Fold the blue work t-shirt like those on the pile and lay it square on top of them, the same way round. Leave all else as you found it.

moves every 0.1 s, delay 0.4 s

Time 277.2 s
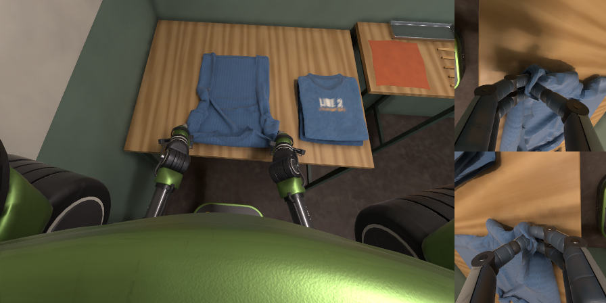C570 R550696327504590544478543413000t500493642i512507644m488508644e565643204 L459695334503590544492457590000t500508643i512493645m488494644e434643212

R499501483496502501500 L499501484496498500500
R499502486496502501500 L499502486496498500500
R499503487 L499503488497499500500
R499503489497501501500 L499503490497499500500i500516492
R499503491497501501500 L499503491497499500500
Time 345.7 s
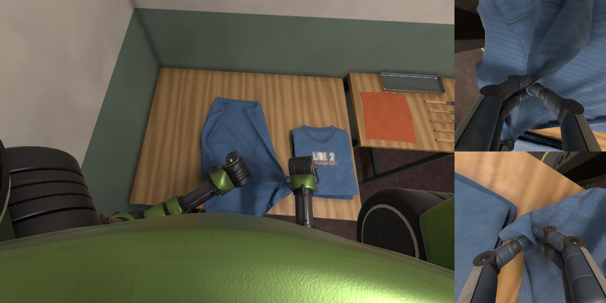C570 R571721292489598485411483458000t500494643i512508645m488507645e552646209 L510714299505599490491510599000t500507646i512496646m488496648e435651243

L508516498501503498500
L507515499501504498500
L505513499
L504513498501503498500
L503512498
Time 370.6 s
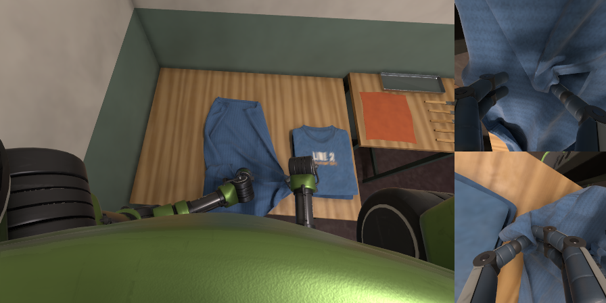C570 R571721292489598485411483458000t500494643i512508645m488507645e552646209 L519733290509599491505509599063t500541646i512461646m488461647e437651245

L498486501500499501500
L498485501
L497484501500499501500
L497483502500499501500
L495482503500498501500
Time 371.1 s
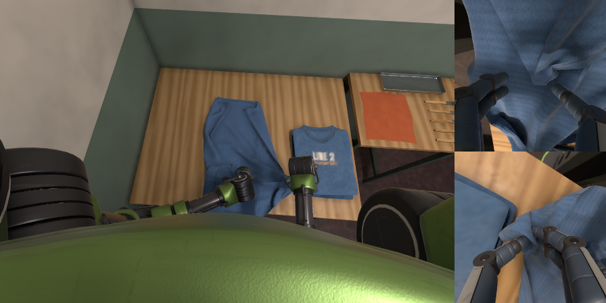C570 R571721292489598485411483458000t500494643i512508645m488507645e552646209 L519728291509599491504509600063t500541646i512461646m488461647e436651245

L491481505500497501500
L486479506500496502500
L478478510500495502500
L470476513500494502500
L461477516499494502500
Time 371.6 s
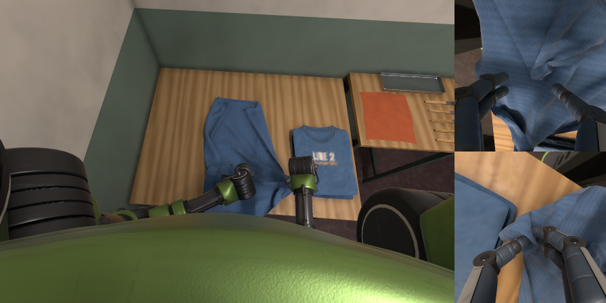C570 R571721292489598485411483458000t500494643i512508645m488507645e552646209 L517720292508599491501509600063t500541646i512461646m488461647e434651244

L456478519499494502500
L454482522500494503500
L454486524501494503500
L456490526501495502500
L456492527501495502500
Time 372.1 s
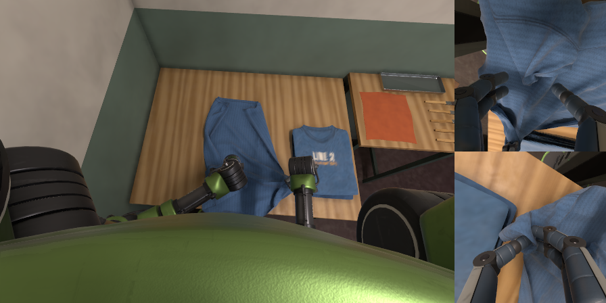C570 R571721292489598485411483458000t500494643i512508645m488507645e552646209 L503710298506599490492510599063t500541646i512461646m488461647e429649238

L457494528502495502500
L457496528502495502500
L458498528502495501500
L459498529502495501500
L461499529502496501500
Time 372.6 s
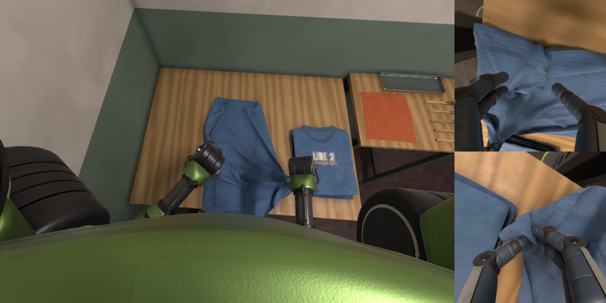C570 R571720292489598485411483458000t500494643i512508645m488507645e552646209 L482705311505600491483509598063t500541646i512461646m488461647e431648229

L463500527501496502500
L467500524501497502500
L471500521501497501500
L481499513501498501500
hold
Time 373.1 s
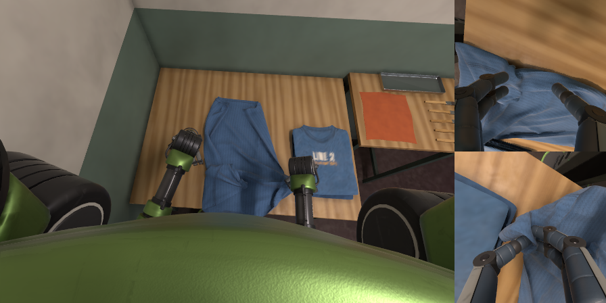C570 R571720292489598485411483458000t500494643i512508645m488507645e552646209 L464704324504600493476507597063t500541646i512461646m488461647e439649228

hold
hold
hold
hold
R497497499500498500500
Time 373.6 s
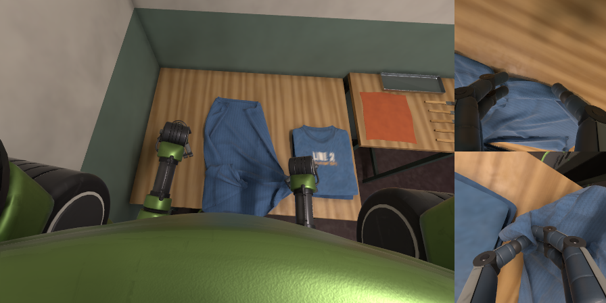C570 R571721292489598485411483458000t500494643i512508645m488507645e552646209 L456704329503600494473506596063t500541646i512461646m488461647e442650231

R494493499500496500500
R491490498501494500500
R489488498501493500500
R486487498501492501500
R484487498501491501500
R481488497501491501500
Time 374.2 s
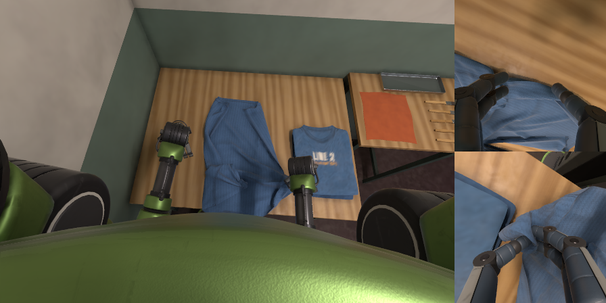C570 R570719292489598485412483455000t500494643i512508645m488507645e553645208 L456704329503600494473506596063t500541646i512461646m488461647e442650231

R479489498501490500500
R478492498501490500500
R476494498501489501500
R474497497501488501500
R471499497501487502500
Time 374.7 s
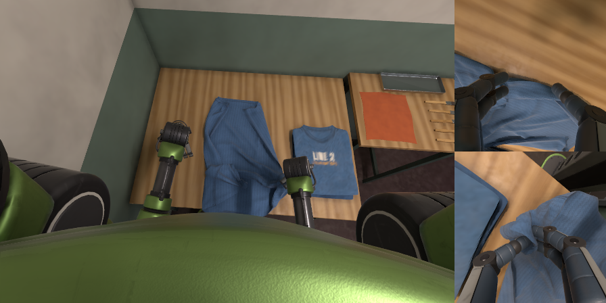C570 R562714292491598485419484443000t500494643i512508645m488507645e558644204 L456704329503600494473506596063t500541646i512461646m488461647e442650231

R468499497501486502500
R465499498502486502500
R463499498502486502500
R463499498502486502500
R464500498502486502500
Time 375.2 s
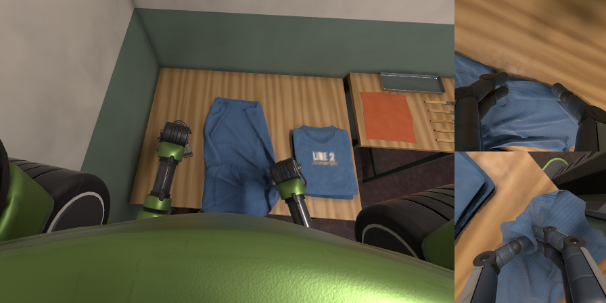C570 R551712291493599485432484429000t500494643i512508645m488507645e567643205 L456704329503600494473506596063t500541646i512461646m488461647e442650231

R466502498502486502500
R468505498502487502500
R470509498502488503500
R471513498502488503500
R472516498502488503500
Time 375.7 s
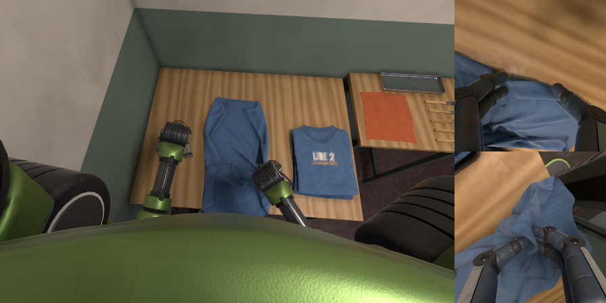C570 R534712290494599487450486415000t500494642i512508645m488507645e576645211 L456704329503600494473506596063t500541646i512461646m488461647e442650231

R475517498502489503500
R478517497502489502500
R481515497502491502500
R483513498502493502500
R485512499502495503500
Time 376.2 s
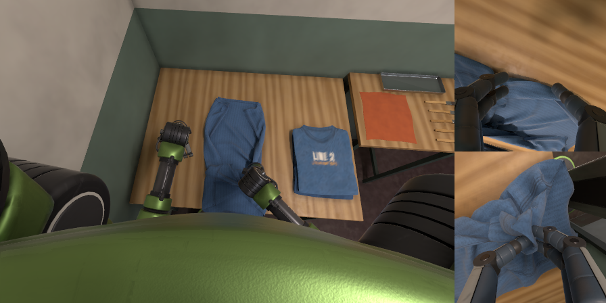C570 R521717290493599489468487406000t500494642i512508645m488507645e578646219 L456704329503600494473506596063t500541646i512461646m488461647e442650231

R487512499502495503500
R489511498501495502500
R490510498501495502500
R492509498501496502500
R493509499501496502500
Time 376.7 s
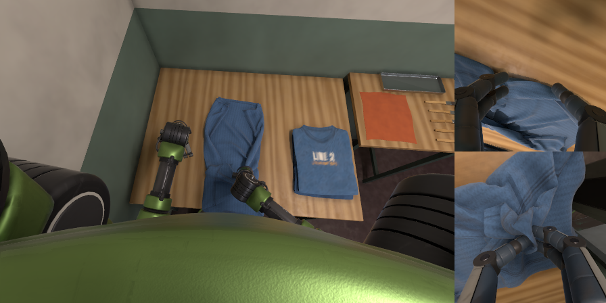C570 R512724289491599491480489403000t500494642i512508645m488507645e577647222 L456704329503600494473506596063t500541646i512461646m488461647e442650231

R495508499501496501500
R496507500501497501500
R498504499
R499502499
hold
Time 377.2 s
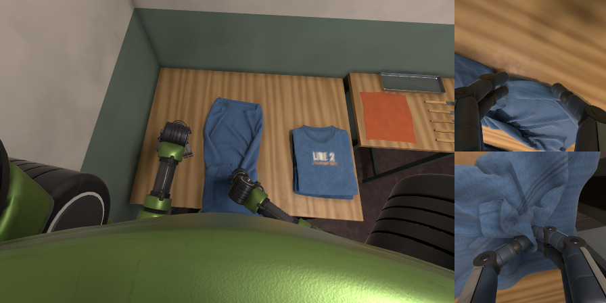C570 R508729289489599492487490401000t500494642i512508645m488507645e577648224 L456704329503600494473506596063t500541646i512461646m488461647e442650231

hold
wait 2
R501501503500501500500
R502502507500503500500
R503502510499506500500
R504502511499508499500
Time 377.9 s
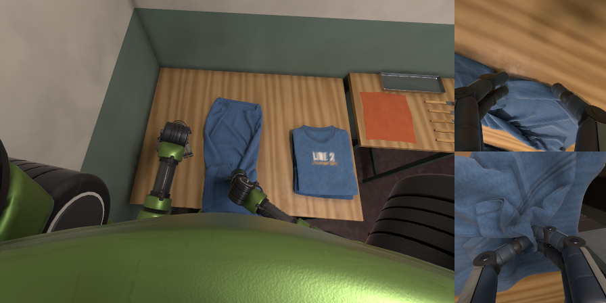C570 R508730289489599492489491401000t500494642i512508645m488507645e576648224 L456704329503600494473506596063t500541646i512461646m488461647e442650231

R505503512499508499500
R504503513500508499500
R504502512500507499500
R503502509500506499500
R502501505
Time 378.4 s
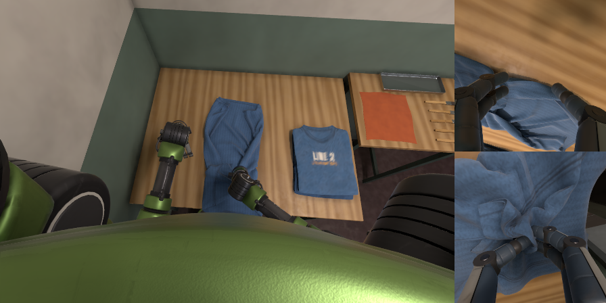C570 R509731293489599492480490402000t500494642i512508645m488507645e573649225 L456704329503600494473506596063t500541646i512461646m488461647e442650231

R501500502
hold
R500500500500500500500
R500500499
hold
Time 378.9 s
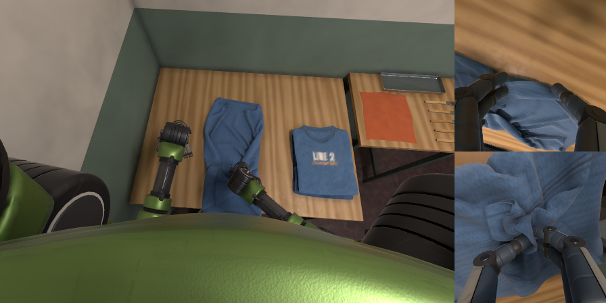C570 R510732297489599492473490404000t500494642i512508645m488507645e570649227 L456704329503600494473506596063t500541646i512461646m488461647e442650231

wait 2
Rt500516491i500486493m500486493
Rt500500498i500501498m500501499
Rt500478503i500521502m500522502
Rt500468503i500528502m500527502
Rt500468503i500528502m500527502
Rt500482501m500517500
hold
Ri500503500
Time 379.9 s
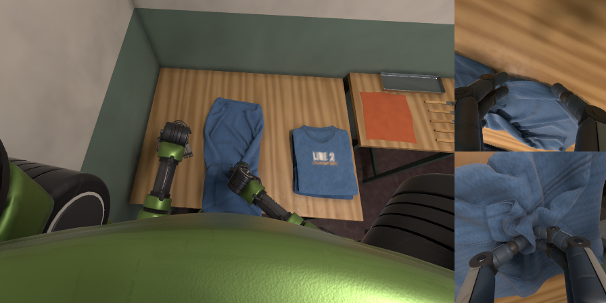C570 R510732297489599492473490404028t500478645i512522647m488522647e570649227 L456704329503600494473506596063t500541646i512461646m488461647e442650231

hold
hold
hold
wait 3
R500498500
R500495500
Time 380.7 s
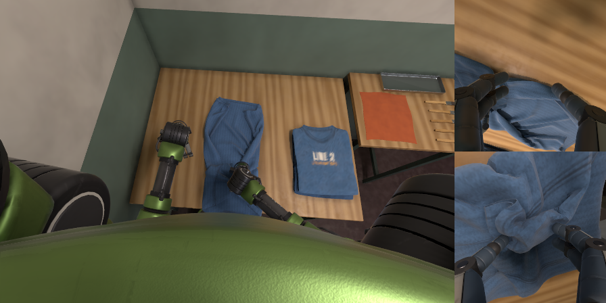C570 R510732297489599492473490404062t500460646i512539647m488539647e570649227 L456704329503600494473506596063t500541646i512461646m488461647e442650231

R501491500
R502487499
R502485499
R502484500500500499500
R503483501
R504481501
R506480502500501499500
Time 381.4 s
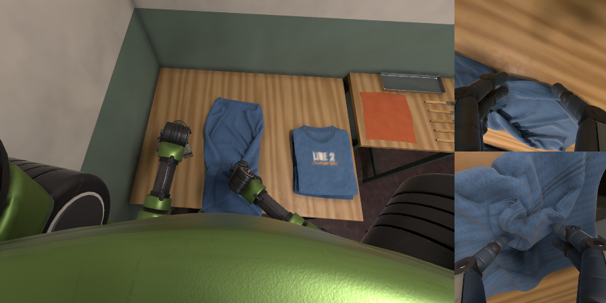C570 R511728297489599492473490404062t500460646i512539647m488539647e571649225 L456704329503600494473506596063t500541646i512461646m488461647e442650231

R509478502
R515477504500502498500
R525476506499503498500
R536476510499503498500
R545477513500503498500
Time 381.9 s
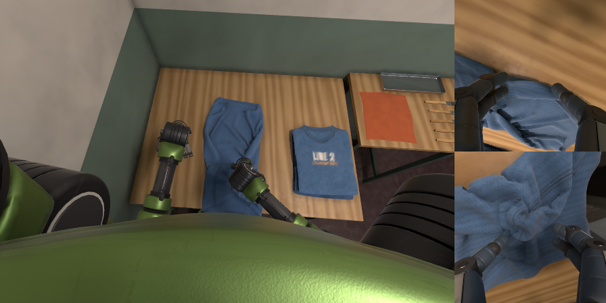C570 R513719298490599492472490405062t500460646i512539647m488539647e572648224 L456704329503600494473506596063t500541646i512461646m488461647e442650231

R549480515500503498500
R548484515500503497500
R546488515500503497500
R542491516501503498500
R539493518502503498500
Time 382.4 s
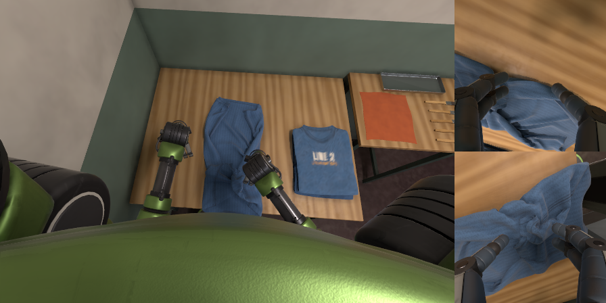C570 R529709303492599492467490406062t500460646i512539647m488539647e570647216 L456704329503600494473506596063t500541646i512461646m488461647e442650231

R537494519502503498500
R535495520502503498500
R533496521501503498500
R530497520501503499500
R527499518501502499500
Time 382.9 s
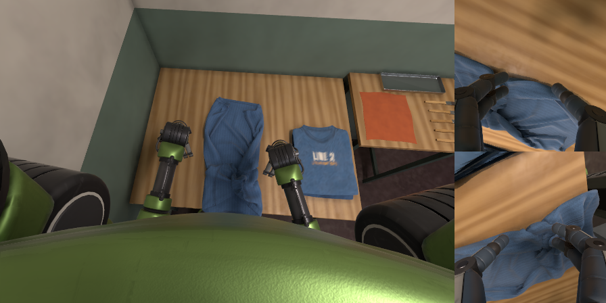C570 R549705311494600493463491408062t500460646i512539647m488539647e561647214 L456704329503600494473506596063t500541646i512461646m488461647e442650231

R521500514
R512500508501501499500
R505500502
hold
hold
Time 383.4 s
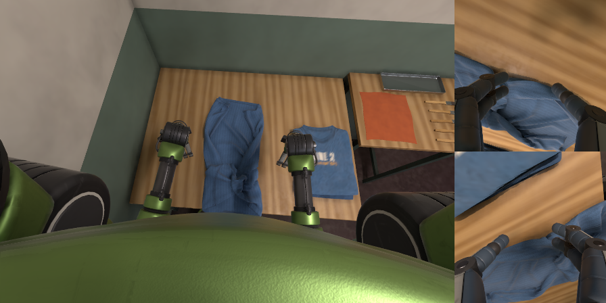C570 R562704320495600494459493409062t500460646i512539647m488539647e555649221 L456704329503600494473506596063t500541646i512461646m488461647e442650231

hold
L506500496500497499500t500493500i500505500m500507500
L513500493500494499500t500490500m500510500
L519501489500491498500t500495500m500505500
L523502488499490498500t500495500i500505501m500505500
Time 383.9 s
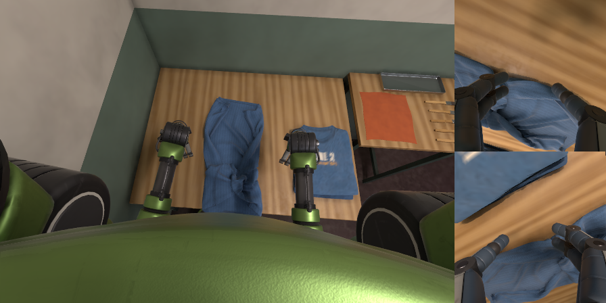C570 R563704321496600495459494409062t500460646i512539647m488539647e555649221 L456704329503600494473506596063t500541646i512461646m488461647e442650231

L525503486499488498500i500505501m500503500
L527503486499487498500i500505500
L528504485499486497500t500495498i500503499m500504499
L528505484499485497500t500499500i500502500m500501500
L529506484498484497500
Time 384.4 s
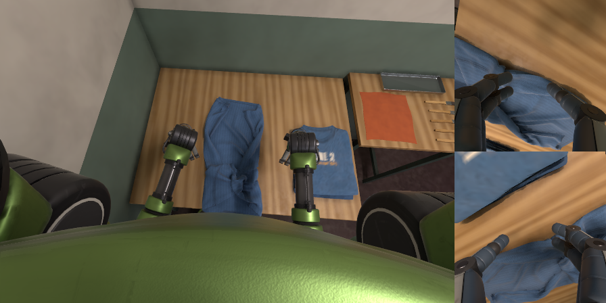C570 R563704321496600495459494409062t500460646i512539647m488539647e555649221 L464705325506600494461508592046t500532646i512468647m488469647e439650231

L529506485498484497500
L529506485498484497500t500501500
L527507485499484496500
L526507485498484496500
L525508485498485497500
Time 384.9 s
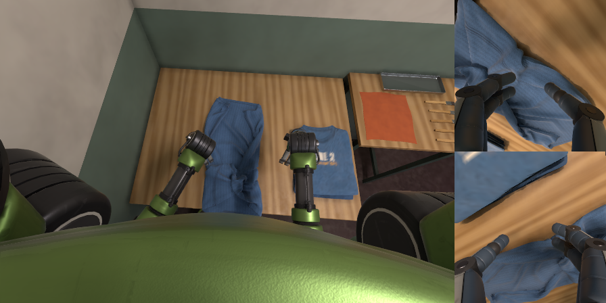C570 R563704321496600495459494409062t500460646i512539647m488539647e555649221 L478707318511599495440511579042t500530646i512471647m488471647e436650234

L524508485498486497500
L523509486498487497500
L521510486497487497500
L520510487497487497500
L519510488498488497500
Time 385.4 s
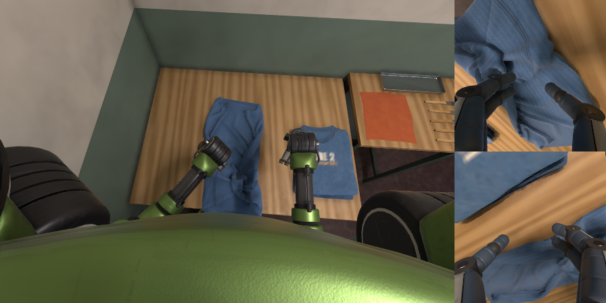C570 R563704321496600495459494409062t500460646i512539647m488539647e555649221 L490711312517598496423516562042t500530646i512471647m488471647e436650238

L517510489498489497500
L514510490498490497500
L512509491498490498500
L511508492499491498500
L508507493499493498500
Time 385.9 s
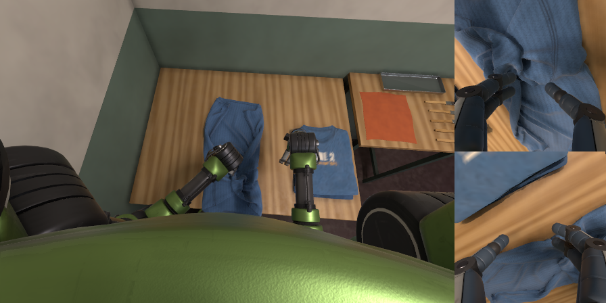C570 R563704321496600495459494409062t500460646i512539647m488539647e555649221 L499716306522597497414521545042t500530646i512471647m488471647e438651242

L505504495499495499500
L502502497
hold
hold
hold
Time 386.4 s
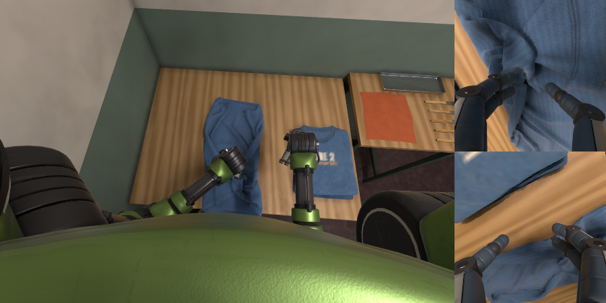C570 R563704321496600495459494409062t500460646i512539647m488539647e555649221 L504720303525597498409525533042t500530646i512471647m488471647e439651244

L500503499
L501507498500500501500
L503510497500499502500
L504512497500499503500
L505513497500499504500
L505514497500499504500
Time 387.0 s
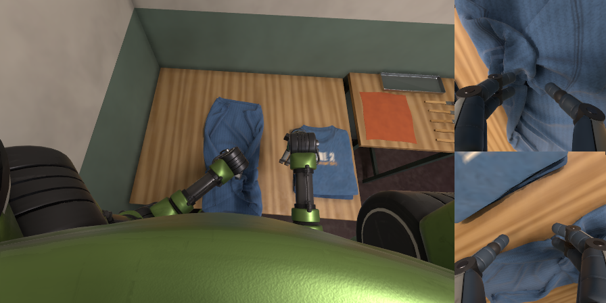C570 R563704321496600495459494409062t500460646i512539647m488539647e555649221 L504721303525597498409524532042t500530646i512471647m488471647e440651244

L505514496500499504500
L504514497500499504500
L504512497501499503500
L503510497500499503500
L502506498
